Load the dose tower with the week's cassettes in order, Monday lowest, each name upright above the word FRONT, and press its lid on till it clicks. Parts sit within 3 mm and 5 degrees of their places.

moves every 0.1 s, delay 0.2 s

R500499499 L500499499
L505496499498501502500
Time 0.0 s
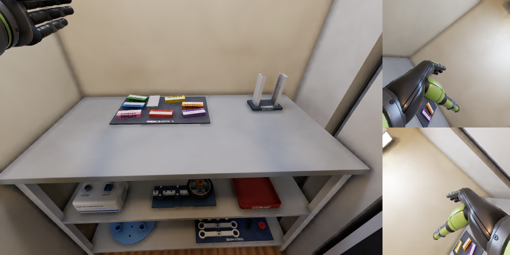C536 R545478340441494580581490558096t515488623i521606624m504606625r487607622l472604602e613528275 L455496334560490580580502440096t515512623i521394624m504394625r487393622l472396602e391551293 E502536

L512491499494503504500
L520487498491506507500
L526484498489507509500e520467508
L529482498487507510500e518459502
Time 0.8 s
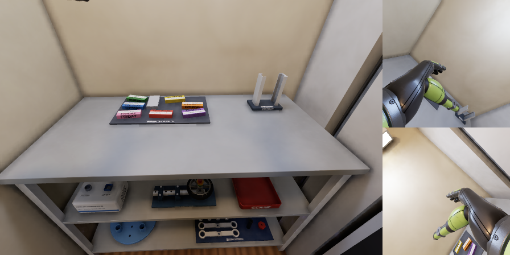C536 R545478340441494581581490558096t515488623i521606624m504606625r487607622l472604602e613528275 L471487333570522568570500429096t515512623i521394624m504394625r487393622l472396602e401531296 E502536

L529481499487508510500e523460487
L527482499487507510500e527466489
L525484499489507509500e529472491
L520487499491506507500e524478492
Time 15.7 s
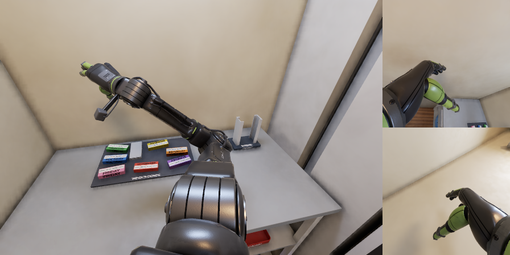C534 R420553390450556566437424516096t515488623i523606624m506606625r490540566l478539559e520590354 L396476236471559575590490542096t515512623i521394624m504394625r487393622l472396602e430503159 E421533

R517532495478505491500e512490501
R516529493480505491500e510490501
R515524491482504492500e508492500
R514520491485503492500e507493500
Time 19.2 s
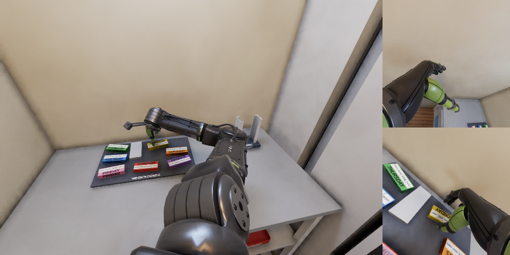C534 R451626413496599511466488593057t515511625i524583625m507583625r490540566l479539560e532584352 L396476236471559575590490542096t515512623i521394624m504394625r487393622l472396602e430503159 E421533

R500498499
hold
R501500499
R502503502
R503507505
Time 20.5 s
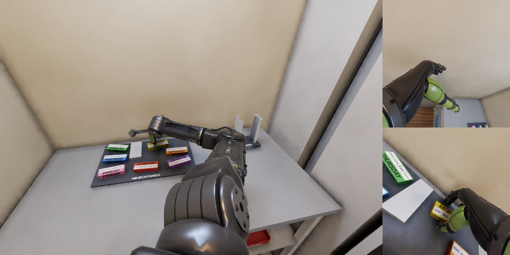C534 R453636416496599511465488593058t515510625i524583625m507583625r490540566l479539560e531586352 L396476236471559575590490542096t515512623i521394624m504394625r487393622l472396602e430503159 E421533

hold
Rt500505500i500495500m500495500
hold
Ri500495500m500495500
Rt500504500i500495500m500495500
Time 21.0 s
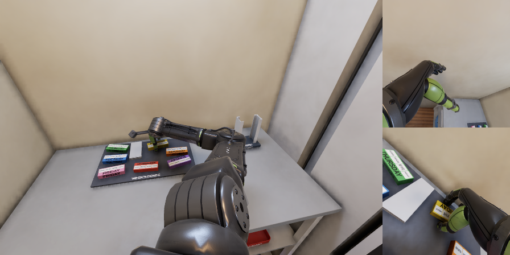C534 R453637416496599511466488593051t515513625i524579625m507580625r490540566l479539560e531587352 L396476236471559575590490542096t515512623i521394624m504394625r487393622l472396602e430503159 E421533

Rt500504500i500495500m500495500
Rt500504500i500495500m500495500
Rt500504500i500495500m500495500
Rt500504500i500495500m500495500
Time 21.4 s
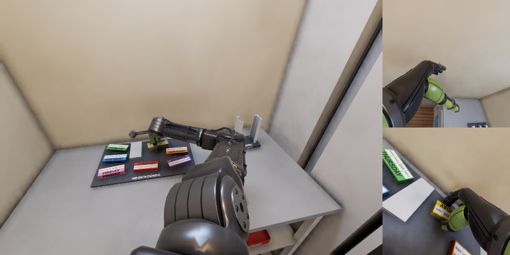C534 R453637416496599511466488593042t515517625i524574625m507574625r490540566l479539560e531587352 L396476236471559575590490542096t515512623i521394624m504394625r487393622l472396602e430503159 E421533

Rt500500499i500498500m500494500
Rt500508498i500497499m499497498r500500499l500500499
Rt502524494i499491497m499491496r500500497l500500498
Rt503537489i498485496m499486494l501500497
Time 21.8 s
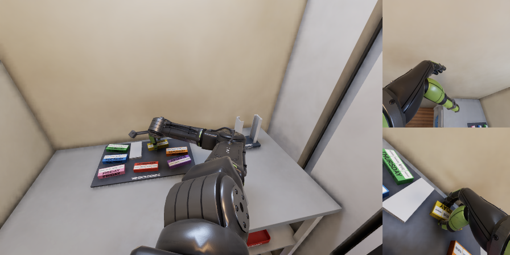C534 R453637416496599511466488593038t515517624i524571625m507570626r490540566l479539560e531587352 L396476236471559575590490542096t515512623i521394624m504394625r487393622l472396602e430503159 E421533

R500493499t504538487i498483495m499483493r500500497
R500484499i498481495m499482493r500500497l501500497
R505478495500497500500r500500497
R516476490500492500500r500500497l500500498
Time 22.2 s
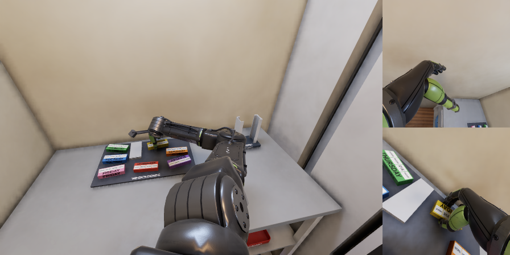C534 R453636416496599511466488593034t515521624i523570625m506570625r490540563l479539557e531586352 L396476236471559575590490542096t515512623i521394624m504394625r487393622l472396602e430503159 E421533

R529481484500485500500t503537486r500500497l500500498e532508481
R539489480500478500500
R544494478500474500500r500501497l500501498e539515467
R543497479500473500500e531518467
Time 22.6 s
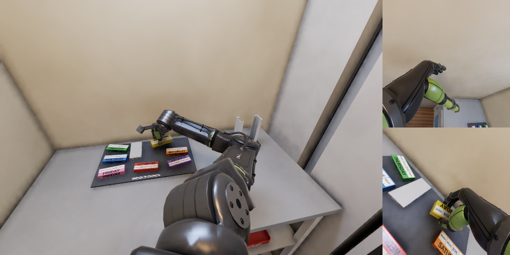C534 R461628411494599510450488586034t515521624i523570625m505570625r491540559l479539554e540589347 L396477236471559575590490542096t515512623i521394624m504394625r487393622l472396602e430503159 E421533

R540498480500472500500e521520470
R538499480499472500500r499501499l500501499e516514476
R537500481499471500500
R536499481500471500500e507505488
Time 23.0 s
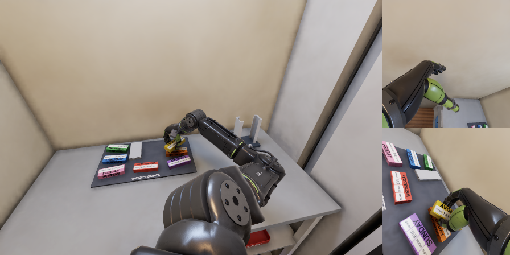C534 R480626402490599508420488559034t515521624i523570625m505570625r491541557l479540552e553596333 L396476236471559575590490542096t515512623i521394624m504394625r487393622l472396602e430503159 E421533

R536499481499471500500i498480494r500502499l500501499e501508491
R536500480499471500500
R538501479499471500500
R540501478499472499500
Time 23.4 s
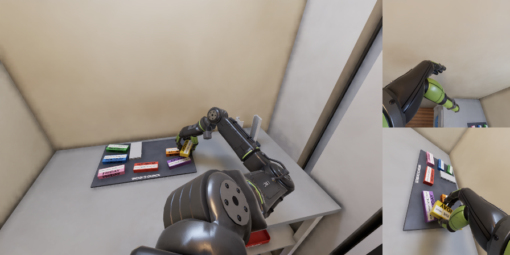C534 R498626393488599503402488514034t515521624i524570625m505570625r490543556l478542551e558599325 L396477236471559575590490542096t515512623i521394624m504394625r487393622l472396602e430503159 E421533

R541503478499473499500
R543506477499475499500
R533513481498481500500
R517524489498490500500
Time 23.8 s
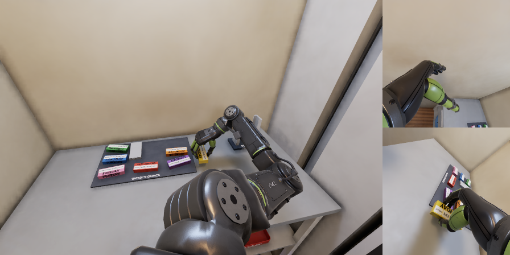C534 R514627384488599499403488478034t515521624i524570625m505570625r490543556l478542551e561596324 L396477236471559575590490542096t515512623i521394624m504394625r487393622l472396602e429503159 E421533

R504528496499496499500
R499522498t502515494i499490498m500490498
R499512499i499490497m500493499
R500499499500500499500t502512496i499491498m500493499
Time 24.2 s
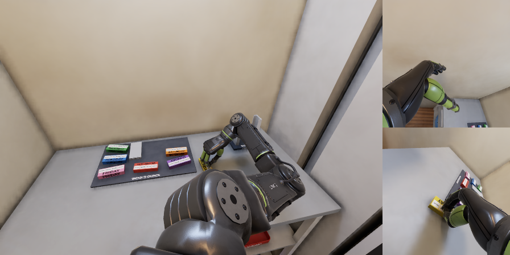C534 R521637381488599496407487465000t516549616i522555621m505553619r490543556l478542551e561598322 L396477236471559575590490542096t515512623i521394624m504394625r487393622l472396602e429503159 E421533

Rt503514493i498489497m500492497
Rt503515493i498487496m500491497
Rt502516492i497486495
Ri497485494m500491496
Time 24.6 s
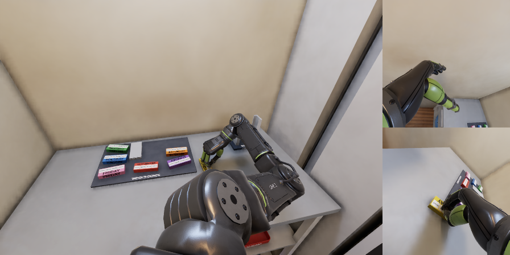C534 R521637381488599496407487465000t517550617i523555623m505550620r490543556l478542551e561597323 L396477237471559575590490542096t515512623i521394624m504394625r487393622l472396602e430503160 E421533

Rt498490507i501500502m501503505r500497510l501497509
Rm500502505
R499501500t498482505i501508501m500513503r500499505l500499505
R500493499t499474502i501518500m500525502r500500502l500500502
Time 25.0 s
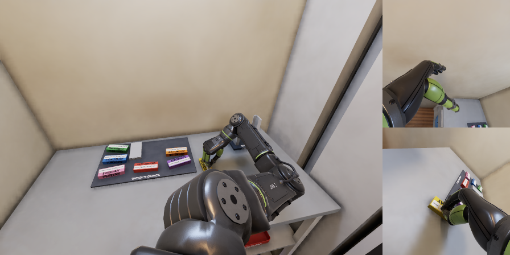C534 R521636381488599496407487465000t517547622i524555625m506549624r490540564l479539558e561597323 L396477237471559575590490542096t515512623i521394624m504394625r487393622l472396602e429503160 E421533

R500485499500502500500t499466502i501523500m501530501
R499482499500509500500t499475500i500521500m500521500r500500502
R498486498500517500500t499487500m500511499
R498490498500523500500i499505500
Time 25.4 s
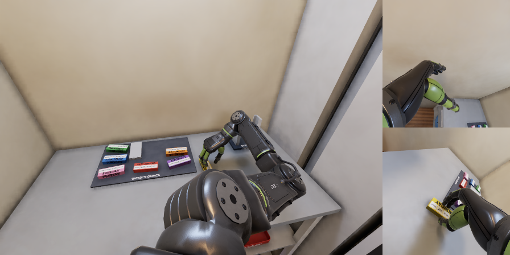C534 R521632380488599497405487471049t516515624i525578625m507579626r490540566l479539559e563597321 L396476236471559575590490542096t515512623i521394624m504394625r487393622l472396602e430503159 E421533

R499492499500527500500t500499500e503516476
R499494499500529500500e499521474
R498495500500530500500e499519474
R497495500500529500500
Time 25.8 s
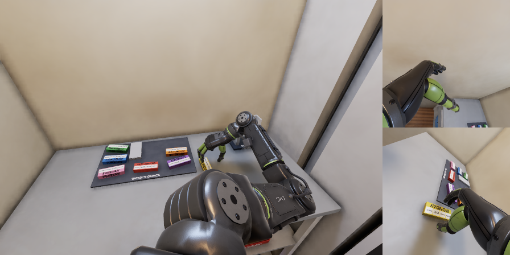C534 R521628381488599501401488504058t515510624i524583625m507583625r490540566l479539560e564600314 L396476236471559575590490542096t515512623i521394624m504394625r487393622l472396602e429503159 E421533

R497495500500529500500
R498496499500529500500
R498496499501528500500
R496497500500529500500
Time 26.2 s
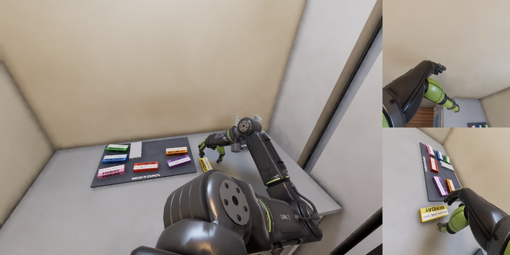C534 R521627381490599506415488552058t515510624i524583625m507583625r490540566l479539560e564608301 L396476236471559575590490542096t515512623i521394624m504394625r487393622l472396602e430503160 E421533

R496497501500529500500e492512487
R496497501500529500500e489514491
R496497501500529500500
R496498501500529500500
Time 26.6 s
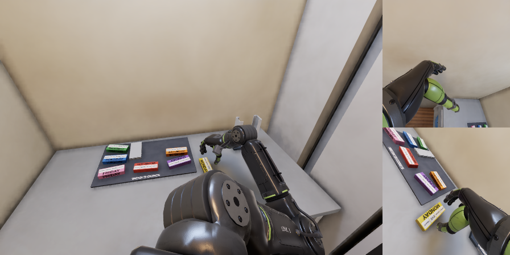C534 R520626382493599510446488583058t515510624i524583625m507583625r490540566l479539560e561613295 L396477237471559575590490542096t515512623i521394624m504394625r487393622l472396602e429503160 E421533

R496498501500529500500
R496498500500529500500
R495498501500529499500
R495499502500529499500
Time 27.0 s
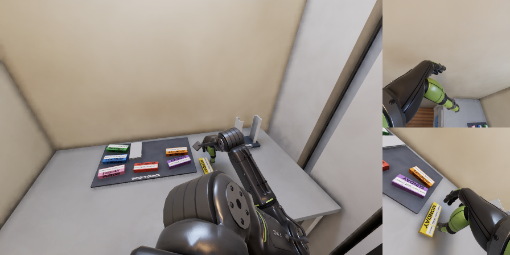C534 R519625383497599512481488597058t515510624i524583625m507583625r490540566l479539560e557618295 L396477237471559575590490542096t515512623i521394624m504394625r487393622l472396602e430503160 E421533

R496499502500529500500
R496500502500529500500
R496500501500529499500
R496500501499529499500
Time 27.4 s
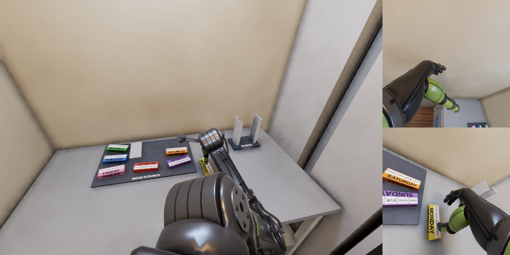C534 R518625383502599512526488596058t515510624i524583625m507583625r490540566l479539560e548623301 L396477237471559575590490542096t515512623i521394624m504394625r487393622l472396602e430503160 E421533

R497501502500529499500
R498501502500525499500e458512515
R498501501500522500500e437520505
R497502500499521500500e432516502
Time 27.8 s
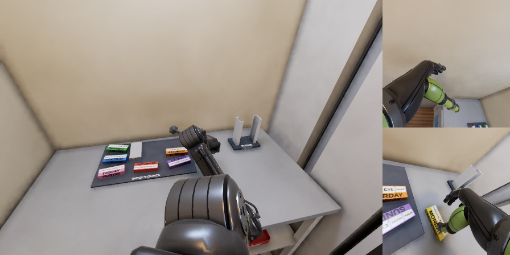C534 R517626384508599510567487573058t515510624i524583625m507583625r490540566l479539560e531628312 L396477237471559575590490542096t515512623i521394624m504394625r487393622l472396602e430503160 E421533

R500499500500500499500
hold
R500499500
hold
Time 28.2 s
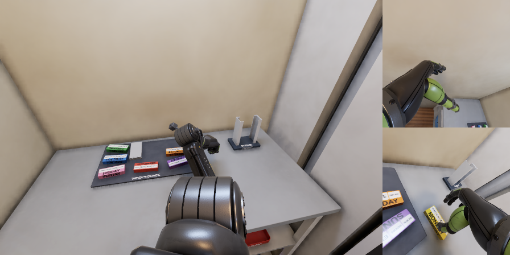C534 R517626385509599510571487569058t515510624i524583625m507583625r490540566l479539560e526629313 L396477237471559575590490542096t515512623i521394624m504394625r487393622l472396602e430503160 E421533

hold
hold
R500495499e500496499 L500496499e500496501
R500488499e499489499 L500489499e500489501
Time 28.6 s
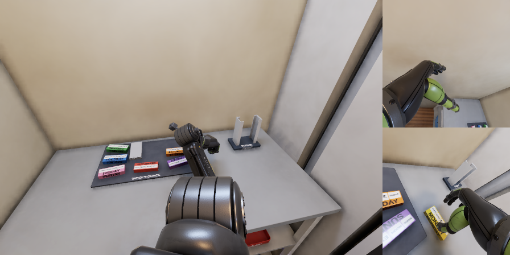C534 R517626385509599509571487569058t515510624i524583625m507583625r490540566l479539560e526629313 L396477236471559575590490542096t515512623i521394624m504394625r487393622l472396602e430503160 E421533

R500480499e499482500 L500480499e501481501
R500474499e500478503 L499475498e502477502
R499474499e500478503 L499475498e501477502
R499476499e500479502 L500477499e501478502
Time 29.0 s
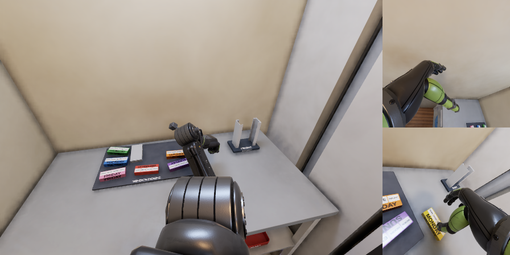C534 R517625385509599509571487569058t515510624i524583625m507583625r490540566l479539560e526629313 L396475236471559575590490542096t515512623i521394624m504394625r487393622l472396602e430502160 E421533

R500479499e500480500 L500479499e500480501
R500481499e500481499 L500482498e499481499
R500485499e500482496 L500486498e497483497
Re500489496 Le497491497
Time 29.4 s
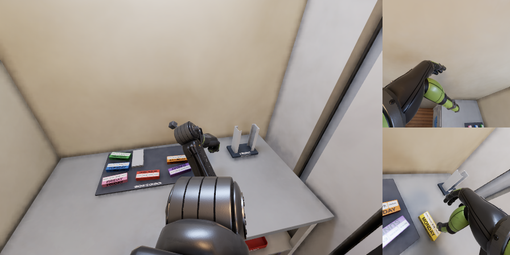C534 R517624385509599509571487569058t515510624i524583625m507583625r490540566l479539560e526630314 L396475237471559575590490542096t515512623i521394624m504394625r487393622l472396602e431503161 E421533

hold
hold
L501498499
hold
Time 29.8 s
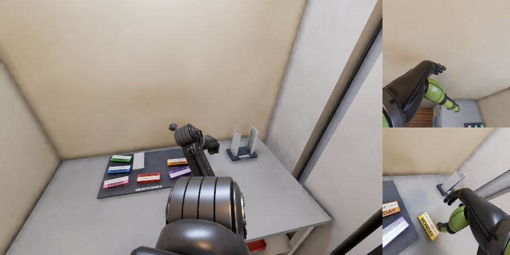C534 R517626385510599509571487569058t515510624i524583625m507583625r490540566l479539560e526629312 L396477236471559575590490542096t515512623i521394624m504394625r487393622l472396602e430503159 E421533

R500499499
R500503499500503500500
R500508499500506500500e487505496
R499513499500510500500e478508493
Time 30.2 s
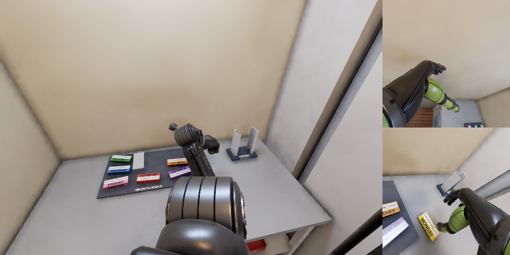C534 R517626385510599509572487568058t515510624i524583625m507583625r490540566l479539560e526629312 L396477237471559575590490542096t515512623i521394624m504394625r487393622l472396602e430503159 E421533

R499518499500512500500e473508492
R499521499500514500500e471508492
R499523499500516500500e469507493
R500523500500516500500e468504494
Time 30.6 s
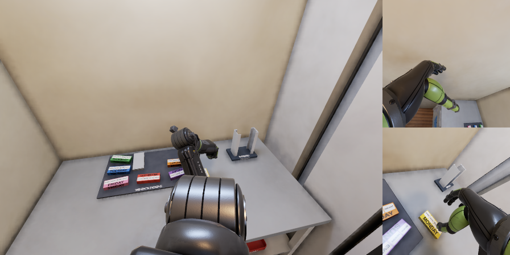C534 R517635385511599507583487554058t515510624i524583625m507583625r490540566l479539560e515633309 L396477236471559575590490542096t515512623i521394624m504394625r487393622l472396602e430503159 E421533

R500522500500515500500e468502496
R500518499500513500500e471500497
R500514499500511500500e475499498
R500510499500507500500e480498499
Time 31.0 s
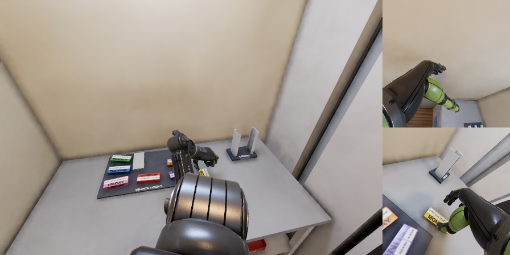C534 R516644385512599504593488536058t515510624i524583625m507583625r490540566l479539560e504634307 L396477237471559575590490542096t515512623i521394624m504394625r487393622l472396602e430503160 E421533

R500506500500504500500e487499499
Re493499500
R501499499500501500500
hold
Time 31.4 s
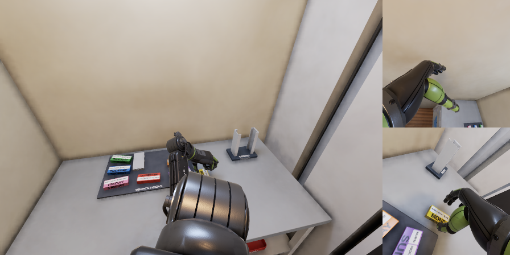C534 R516649385512599503596488526058t515510624i524583625m507583625r490540566l479539560e495634307 L396477237471559575590490542096t515512623i521394624m504394625r487393622l472396602e430503159 E421533

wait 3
R501499499
hold
R501499499
hold
hold
R502505499
R502512498
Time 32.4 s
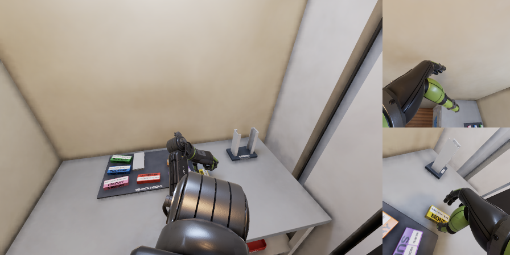C534 R516649385512599503596488526058t515510624i524583625m507583625r490540566l479539560e495634307 L396477237471559575590490542096t515512623i521394624m504394625r487393622l472396602e430503159 E421533

R501516498501501501500
R501516498
R500513498
R500511499
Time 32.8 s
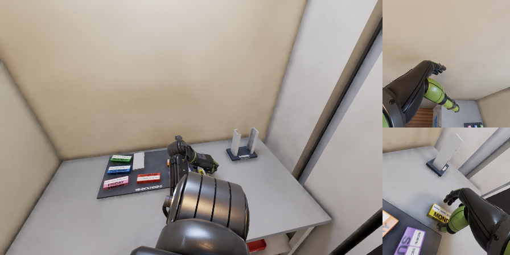C534 R517654385511599503596488525058t515510624i524583625m507583625r490540566l479539560e495634305 L396477237471559575590490542096t515512623i521394624m504394625r487393622l472396602e430503160 E421533

R501506499
hold
hold
Rt500506500i500495500m500495500
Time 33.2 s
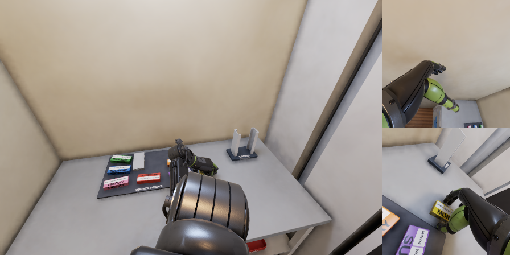C534 R517659385511599503596489525058t515510624i524583625m507583625r490540566l479539560e495635303 L396477237471559575590490542096t515512623i521394624m504394625r487393622l472396602e430503160 E421533

hold
Ri500495500m500495500
Rt500504500i500495500m500495500
Rt500504500i500495500m500495500
Rt500504500i500495500m500495500
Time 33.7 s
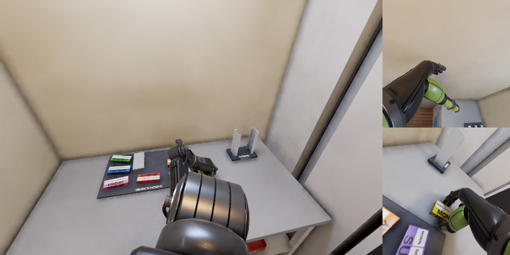C534 R517659385511599503596489525049t515515624i524578626m507578625r490540566l479539560e495635303 L396477237471559575590490542096t515512623i521394624m504394625r487393622l472396602e430503160 E421533

Rt500504500i500495500m500495500
Rt500504500i500495500m500495500
Rt500499500i500494500m499500500
Rt501513497i499494498m499495498r500500499l500500499
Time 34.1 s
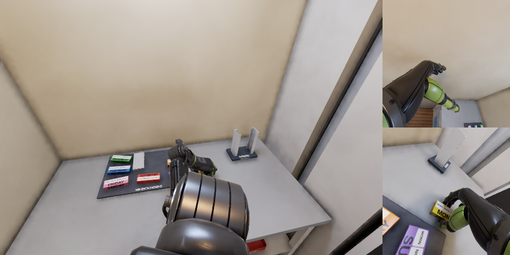C534 R517659385511599503596488525038t515518624i524572626m507572625r490540566l479539560e495635303 L396477237471559575590490542096t515512623i521394624m504394625r487393622l472396602e430503160 E421533

Rt502528492i499488496m499488495r500500497l501500497
Rt504539486i498483494m500483493
Rt503537487i498482495r500500497l501501497
Rt503537487i498481495m499482494r500500497
